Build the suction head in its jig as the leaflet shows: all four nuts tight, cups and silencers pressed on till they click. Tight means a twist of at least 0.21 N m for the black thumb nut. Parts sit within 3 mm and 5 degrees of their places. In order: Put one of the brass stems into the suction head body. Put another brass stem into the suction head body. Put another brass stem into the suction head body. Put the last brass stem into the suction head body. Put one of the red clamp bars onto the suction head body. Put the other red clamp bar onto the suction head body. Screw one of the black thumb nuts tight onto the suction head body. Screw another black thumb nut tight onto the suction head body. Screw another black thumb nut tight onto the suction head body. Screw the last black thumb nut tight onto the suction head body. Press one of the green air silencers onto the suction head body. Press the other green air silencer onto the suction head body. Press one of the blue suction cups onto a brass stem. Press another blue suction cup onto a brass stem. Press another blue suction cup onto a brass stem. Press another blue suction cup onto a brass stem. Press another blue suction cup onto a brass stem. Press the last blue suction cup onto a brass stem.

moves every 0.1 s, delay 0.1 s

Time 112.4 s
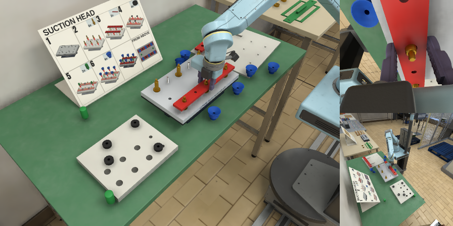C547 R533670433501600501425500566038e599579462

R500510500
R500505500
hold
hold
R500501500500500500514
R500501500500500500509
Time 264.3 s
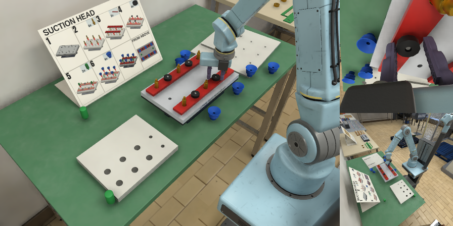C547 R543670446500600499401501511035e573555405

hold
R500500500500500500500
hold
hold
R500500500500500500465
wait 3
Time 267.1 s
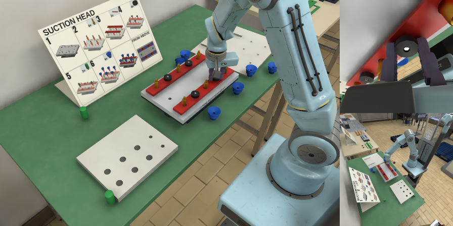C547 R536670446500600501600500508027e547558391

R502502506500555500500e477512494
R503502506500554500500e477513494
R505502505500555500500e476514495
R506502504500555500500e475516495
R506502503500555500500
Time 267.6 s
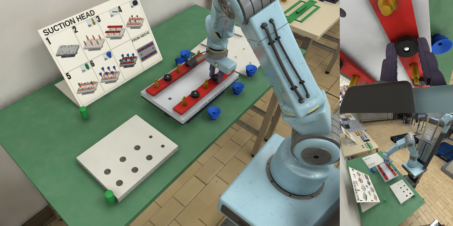C547 R537670449501600500566500425027e535565388

R507502502500554500500
R507502500499555500500
R507502499499555500500
R507502497499555499500
R506502496499555499500
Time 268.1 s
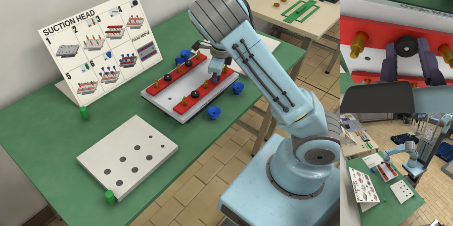C547 R541670450500600500458500409027e522574384

R505503495499554499500
R505503494499555500500
R503503494499556500500
R502503493499555499500
R501503494499549499500
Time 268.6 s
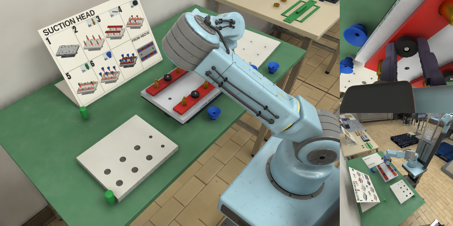C547 R543670447500600500400500491027e509589380

R501503495499540499500
R501503497499526499500
R501503498499512500500
hold
hold
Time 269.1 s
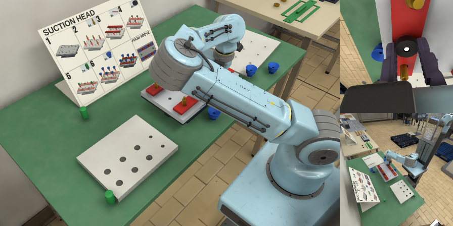C547 R543669445500600500413499550027e502600377

R502503500499500499514
R502503500499499499511
R500501500
hold
R500500499500498500500
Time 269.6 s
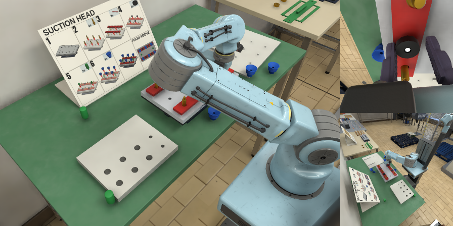C547 R543670445500600500413501550038e502600378

R503500500500488501500
R506500502500474501500
R505500505500460500500
R502500508500450500500
R499499509501446500500
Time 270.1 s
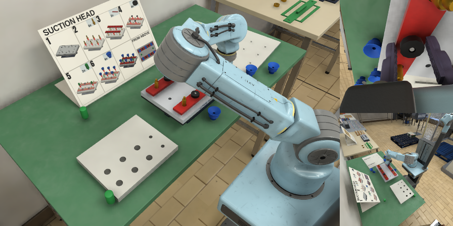C547 R545670446500600499401500516038e506593379

R498499509501446501500
R495499508500445500500
R494499507500446500500e522477508
R492499506500445501500e522479507
R492500504500445501500e524479507
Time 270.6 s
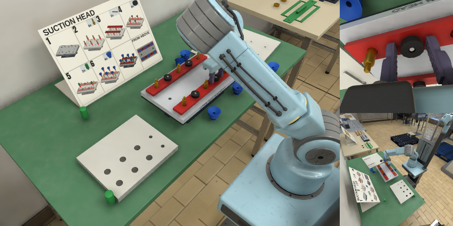C547 R543670451501600500436500423038e518578384

R491500502501445500500e524479507
R491500500501445500500e524481506
R491500498500446500500e523483506
R491499497500446500500e523484506
R492499495500446500500e523485505
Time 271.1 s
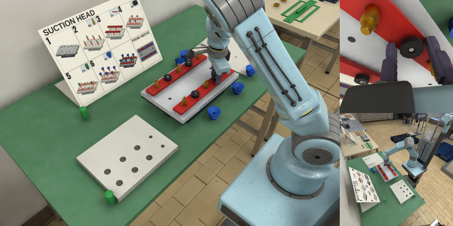C547 R538670451501600500525500403038e531568388

R494500493500445500500e523487505
R496500492500445500500e522488505
R497499491500446501500e521488505
R498500491500446501500e521490505
R500500491500445500500
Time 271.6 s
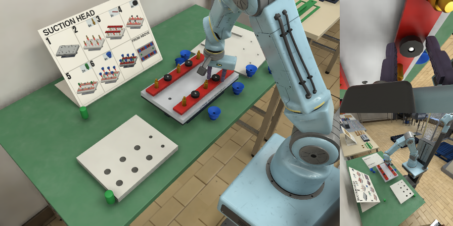C547 R535670448500600500596500473038e544560391

R503500491501446500500
R504499492501446500500
R506499493500446500500
R507500494500446500500
R509500496500445500500
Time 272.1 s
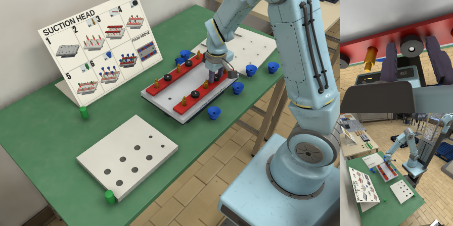C547 R536670443500600500565500576038e555556394

R509500498500445500500
R509500500500446500500
R509500502500446500500
R509500503500445500500
R508500505500445500500
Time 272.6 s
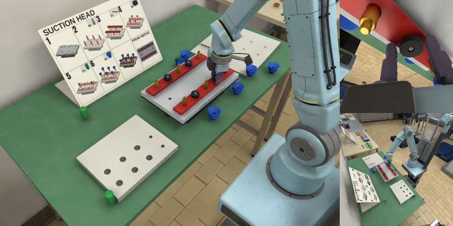C547 R541670442500600500467500594038e565554399

R507500507500445500500
R505500508500447500497
R501500507500456501507
R497500506500467500500
R498500503500482500500
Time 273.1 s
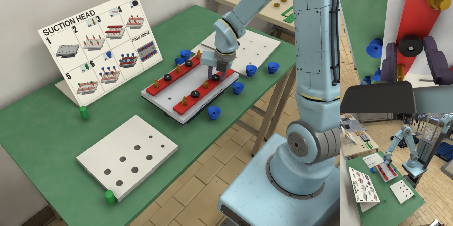C547 R544670446500600500403500524035e573554404

R499500501
hold
hold
hold
hold
R500500500500500500465
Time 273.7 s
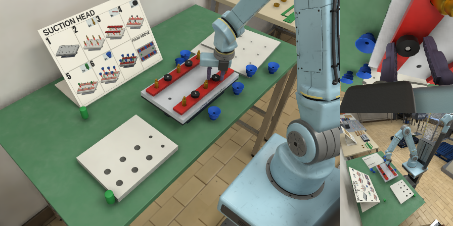C547 R543670447500600500400500509035e574555405

hold
hold
hold
hold
hold
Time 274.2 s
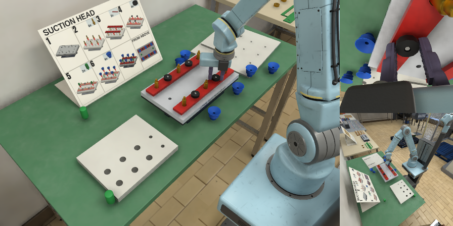C547 R543670447500600500400500509029e574555405

R500500499500507500500e495499497
R500500497500519500500
R498501496500533500500
R497501495499546500500
R496501494500553500500
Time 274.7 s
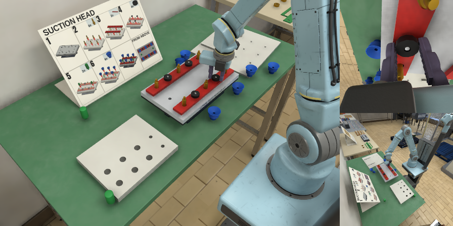C547 R543670446500600500407500536029e571554404

R495501495500555500500
R494501496500555500500
R493501498500555500500
R492501499500555500500e481502491
R492501501500555500500e480503491
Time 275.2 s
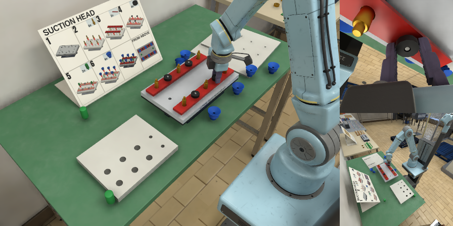C547 R540670443500600500492500600029e564554399

R493501502500555500500e480504492
R493501504500555500500e481505493
R494501505499556500500e480506494
R495501506499555500500
R496501507500555500500
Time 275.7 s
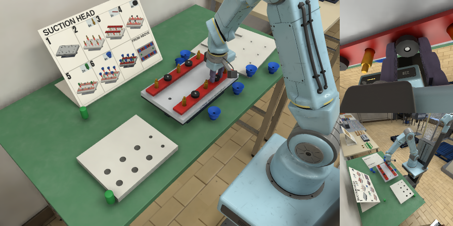C547 R537670444500600500576500565029e554556394

R498501507500555500500
R500501508500555500500
R501502508500556500500
R503502507500556500500e475513494
R504502506500555500500e474514493
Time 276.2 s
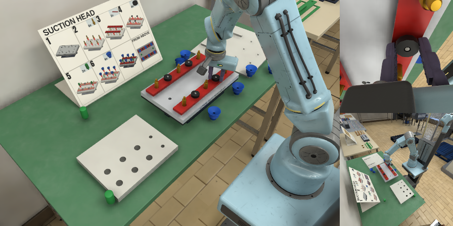C547 R536670448500600500591500458029e543560391

R505502505500556500500e474515494
R506502504499555500500e475516495
R507502503499554500500
R508502501499554499500
R508502500499555499500
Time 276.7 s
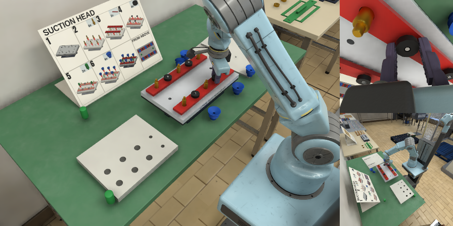C547 R539670450500600500519500402029e530568387

R508502498499556499500
R507502497499555500500
R506502495499555500500
R505502494499555499500
R504502493499556499500
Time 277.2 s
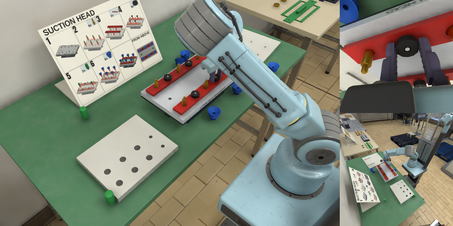C547 R542670449500600500425500434029e516580382

R503503493499556499500
R501503493499555499500
R500503493499549499500
R499503495500539499500
R499502497500525499500
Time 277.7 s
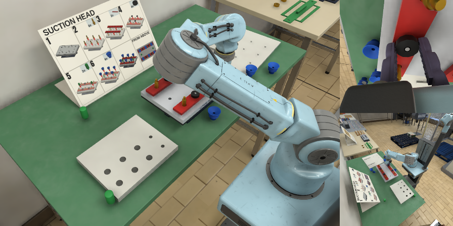C547 R543670446500600500406500535029e504596379

R500502498500512499500
hold
hold
R500502500499500499515
R501502500499500499509
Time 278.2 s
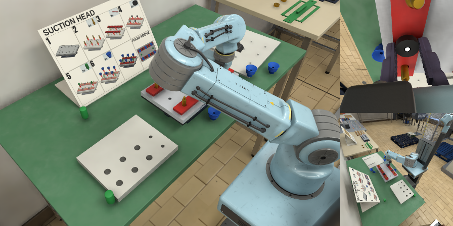C547 R543670445500600500414500551029e502600378

hold
R500502500500499500500
R501501499500497500500
R503500500500487500500
R505499502500474500500
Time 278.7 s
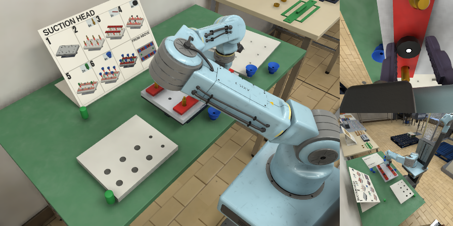C547 R543671445500600499412500547038e502600378

R504499505500460500500
R502500508500450500500
R500500509501446501500
R498499509501445501500
R495499508500445500500
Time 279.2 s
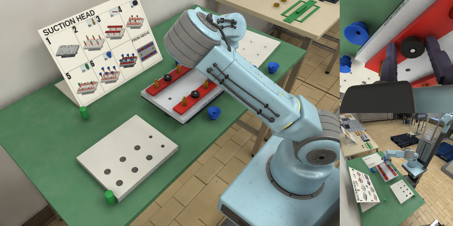C547 R545671448500600500407500464038e511587382

R493500507500446500500
R492499506500445500500
R492499504500445501500e522480507
R491500502500445501500
R491500501501446500500
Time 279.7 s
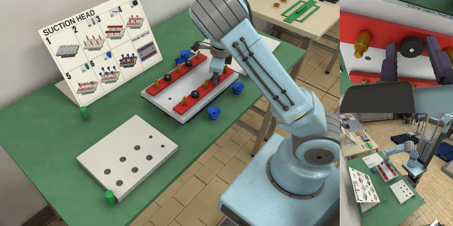C547 R541670452501600500484500401038e524573386

R491499498501446500500
R491499496500446500500
R492500495500445500500
R493500494500445500500
R496499492500445500500
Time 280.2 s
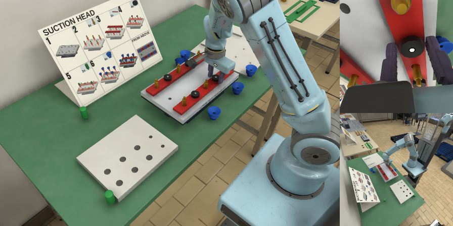C547 R536671450501600501577500437038e536564390

R497499491500446500500
R499500491500446500500
R500500490500445500500
R503500491500446500500
R504500492500446500500
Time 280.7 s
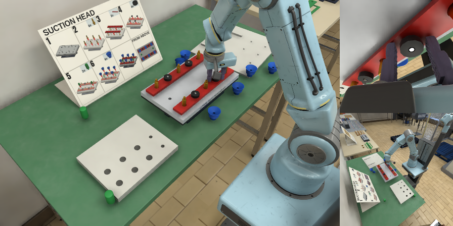C547 R535670445500600500594500535038e549558393

R506500493500446500500
R507499494500446501500
R509499496500445501500e517495505
R509500498500445500500e516497505
R509501499500445500500e517498508
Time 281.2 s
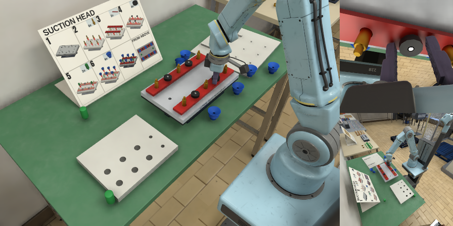C547 R539670442500600500518500598038e559555396

R510500502500446500500
R509499504500445500500
R507500505500445500500
R506500507500446500500
R505500508500447500497
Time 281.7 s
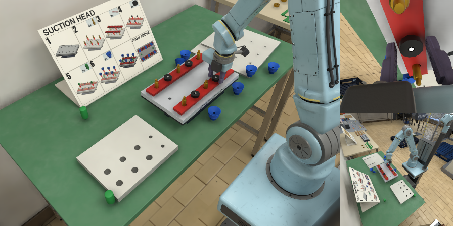C547 R543670444500600499424501565038e568554401

R501500507500456501500
R498500506500467501500
R498500503500482500500
hold
hold
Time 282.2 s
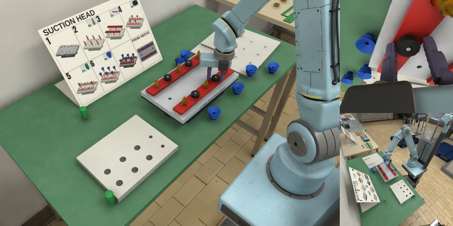C547 R543670446500600500400500508035e573555405

hold
R500500500500500500465
hold
hold
hold
hold
